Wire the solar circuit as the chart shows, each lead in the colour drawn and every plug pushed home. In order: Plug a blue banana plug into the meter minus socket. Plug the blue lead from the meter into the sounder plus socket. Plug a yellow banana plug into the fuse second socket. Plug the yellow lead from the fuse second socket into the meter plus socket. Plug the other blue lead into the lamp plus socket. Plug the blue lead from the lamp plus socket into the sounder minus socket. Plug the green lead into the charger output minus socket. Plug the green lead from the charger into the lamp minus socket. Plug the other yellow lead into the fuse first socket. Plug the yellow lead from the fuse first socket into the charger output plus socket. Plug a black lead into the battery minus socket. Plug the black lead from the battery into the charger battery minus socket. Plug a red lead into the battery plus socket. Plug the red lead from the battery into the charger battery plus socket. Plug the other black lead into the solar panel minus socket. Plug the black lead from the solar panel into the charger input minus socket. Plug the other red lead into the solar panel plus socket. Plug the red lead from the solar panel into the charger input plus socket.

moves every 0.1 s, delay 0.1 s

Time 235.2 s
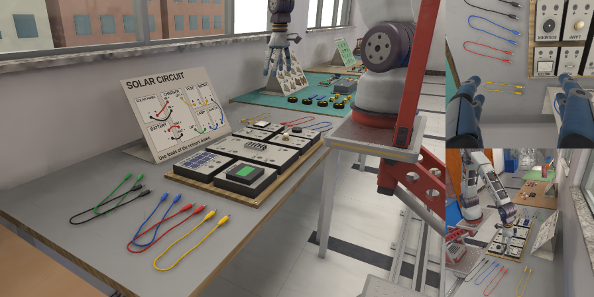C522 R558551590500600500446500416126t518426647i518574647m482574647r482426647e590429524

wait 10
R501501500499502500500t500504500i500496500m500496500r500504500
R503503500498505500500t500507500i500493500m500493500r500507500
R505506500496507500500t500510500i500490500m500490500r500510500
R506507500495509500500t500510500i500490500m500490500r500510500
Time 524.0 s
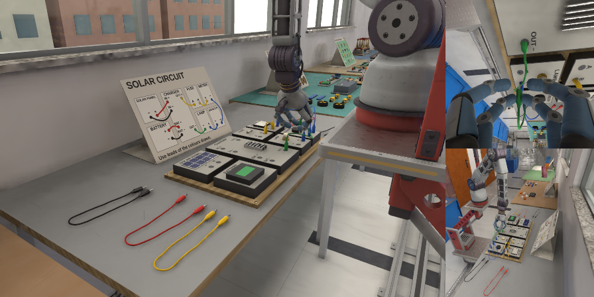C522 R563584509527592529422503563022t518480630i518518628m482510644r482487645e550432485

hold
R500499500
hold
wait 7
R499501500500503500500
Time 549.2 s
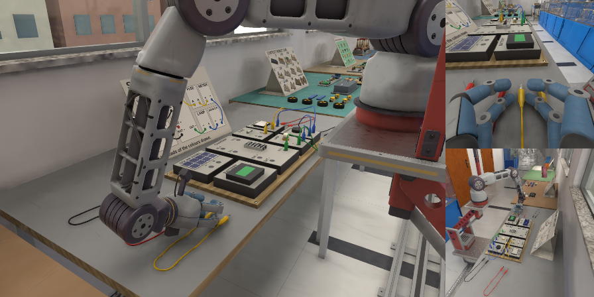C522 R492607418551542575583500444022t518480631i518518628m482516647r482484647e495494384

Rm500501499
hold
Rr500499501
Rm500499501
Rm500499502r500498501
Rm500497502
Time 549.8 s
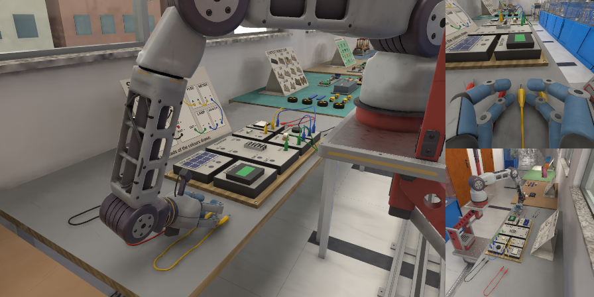C522 R492607418551542575583501444022t518480630i518518628m482516646r482484647e495494384

Rm500487496r500515494
Rm500486494
hold
Rr500509496
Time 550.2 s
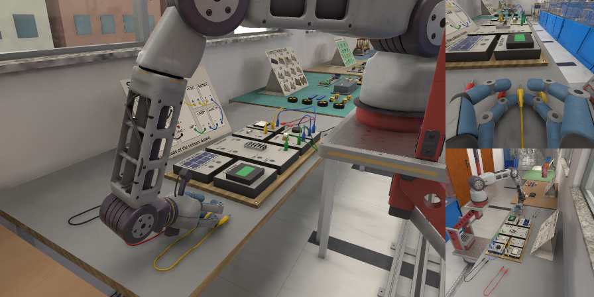C522 R492607418551542575583500444022t518480631i518518628m482513646r482490645e495494384

Rm499490496
Rm499490496
Rm499490496
Rm499490496
Rm499490497
Rm499490497
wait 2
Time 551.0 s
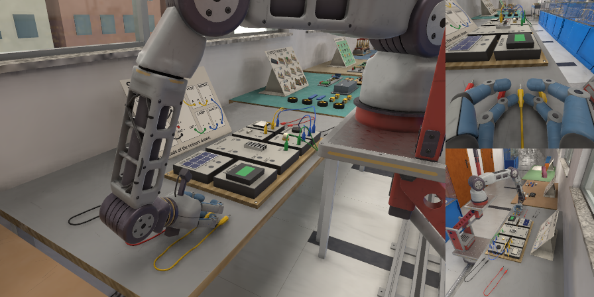C522 R492607418551542575583500444022t518480630i518518628m482513646r482490644e495494384

R500499500
R500497500
R500493499
R500490499
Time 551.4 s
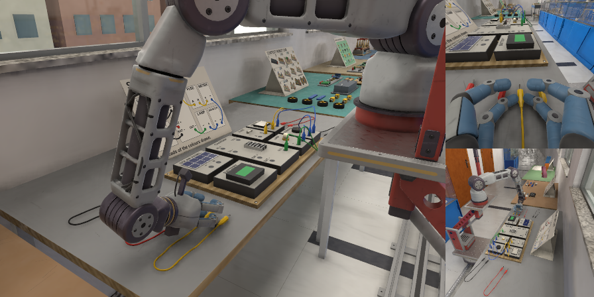C522 R492606418551542575583500444022t518480630i518518628m482513646r482490644e496493384

R500487500499500501500
R501486501498501501500
R502482500497502501500
R502480499496502501500
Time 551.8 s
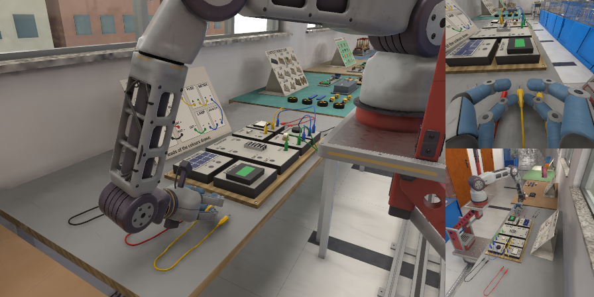C522 R493601418551544574582500443022t518480631i518518628m482513646r482490644e496486385

R503476500495502502500
R504474500495503503500
R506470500494503503500
R507469499493503504500
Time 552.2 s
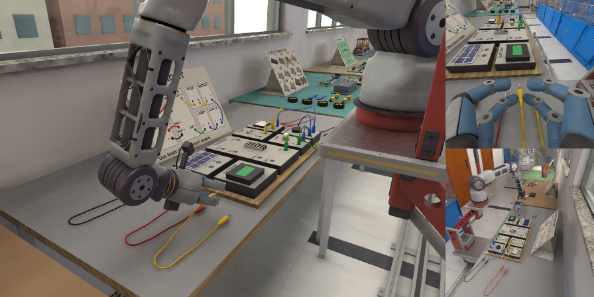C522 R494592418552551569580499440022t518480631i518518628m482513646r482490644e499471388

R507468500492504504500
R507468500492504505500
R506468501492504506500
R507467500493504506500
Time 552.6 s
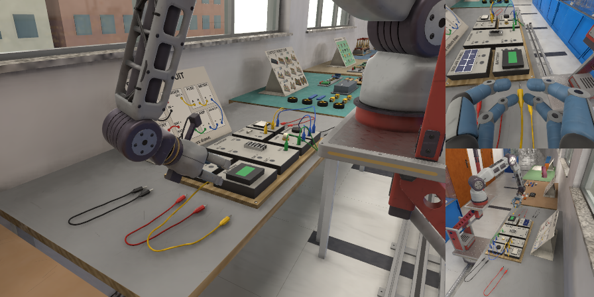C522 R497579417551561560578497437022t518480631i518518628m482513646r482490644e505453393

R506468500493504506500
R507468500492503507500
R508468501492503507500
R510468502493504507500
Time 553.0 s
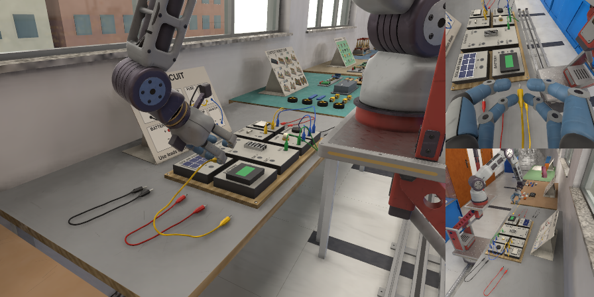C522 R500566417547572551575498434022t518480631i518518628m482513646r482490644e516436399

R509469503494504506500
R508468505495504506500
R508469506495504506500
R510469507496504505500
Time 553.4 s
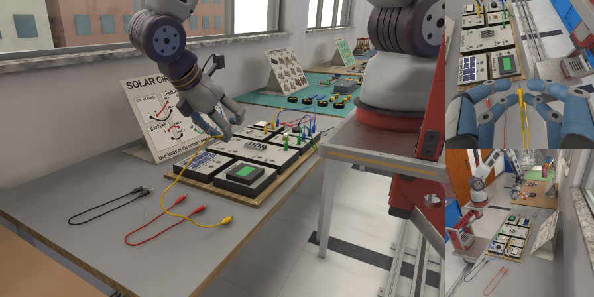C522 R503554418543580542571499430022t518480631i518518628m482513646r482490644e528422405

R510469507496504505500
R509469507496504506500
R509468507496504507500
R508469507496504507500
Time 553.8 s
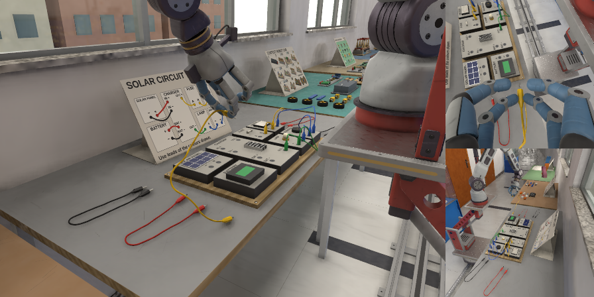C522 R507541421538586534567500426022t518480631i518518628m482513646r482490644e542412411

R509469507496504508500
R509469508496504508500
R510469507496504508500
R509470506496504509500
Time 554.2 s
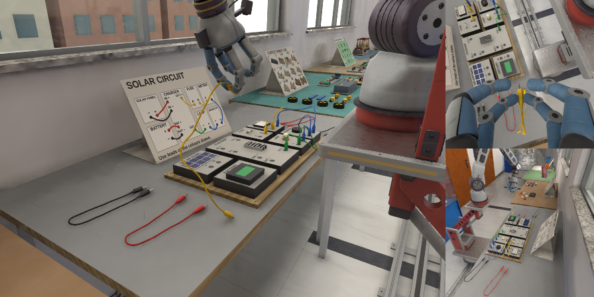C522 R510529424529592527563503422022t518480631i518518628m482513646r482490644e560403416

R509470507496504510500
R508469507496505510500
R506469510496507511500
R503470512496509511500
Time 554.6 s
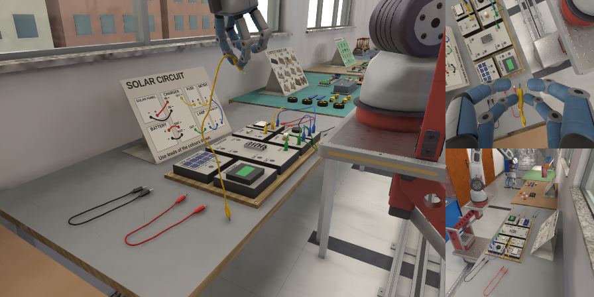C522 R513516426518596520557507418022t518480631i518518628m482513646r482490644e580398419

R497472516496512510500
R491475518497514509500
R488478520497515509500
R489479521497515509500
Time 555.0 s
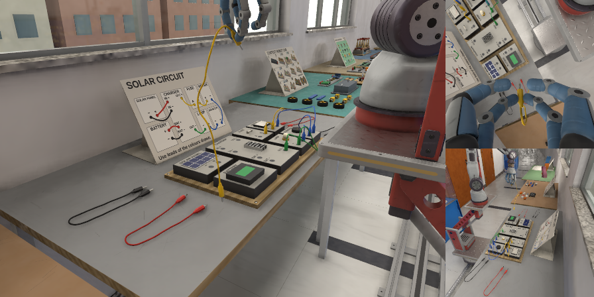C522 R511505433506599513541509409022t518480631i518518628m482513646r482490644e590397421

R491481523497516508500
R494483525498517507500
R498489528498518504500
R501494530498519502500
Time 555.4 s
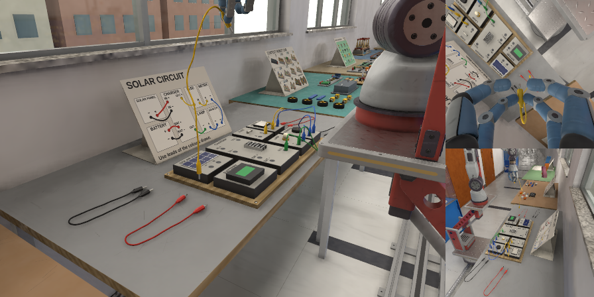C522 R508498442498600508518508402022t518480631i518518628m482513646r482490644e593397421

R504499532499519500500
R505500532499519500500
R505501532499519500500
R505502531499519499500
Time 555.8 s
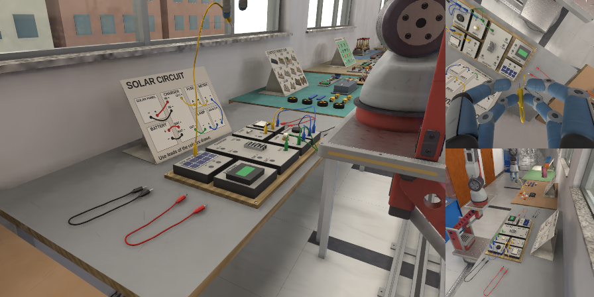C522 R509497455499600506491505401022t518480631i518518628m482513646r482490644e591397422

R506502531499518499500
R506503532499518499500
R506503532499518500500
R505504532499518499500
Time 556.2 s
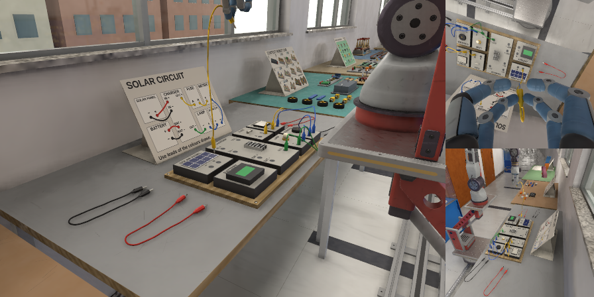C522 R511498468501600503466504406022t518480631i518518628m482513646r482490644e586398425

R505503531500518500500
R505503530500518500500
R505502530499517500500
R504502531499516500500
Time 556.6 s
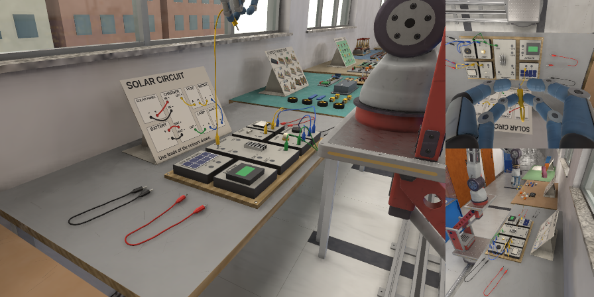C522 R513499480502600502443503418022t518480631i518518628m482513646r482490644e582398430

R504503530499515500500
R505502528500514500500
R504502526500512500500
R504501522500511500500
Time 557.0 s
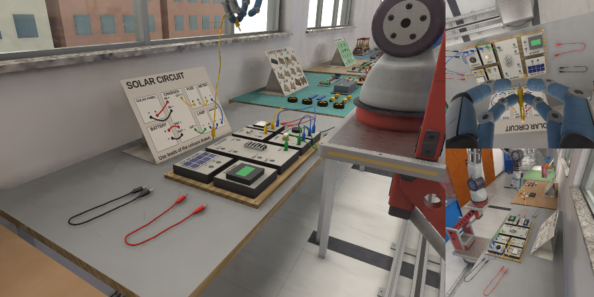C522 R515500492502600499428501431022t518480631i518518628m482513646r482490644e578400436

R503502519500509500500
R503502516500508500500
R502502514500507500500
R502502512500506500500
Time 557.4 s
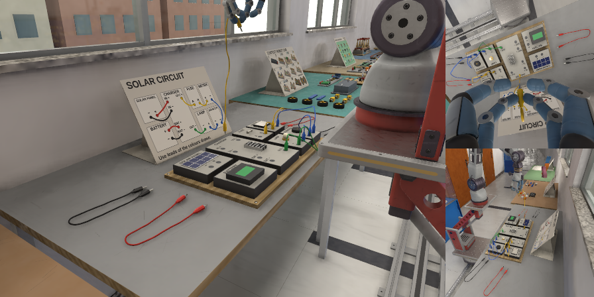C522 R516501500502600499420501441022t518480631i518518628m482513646r482490644e576401440

R501501509500504500500
R501501507
R501499504500501501500
hold
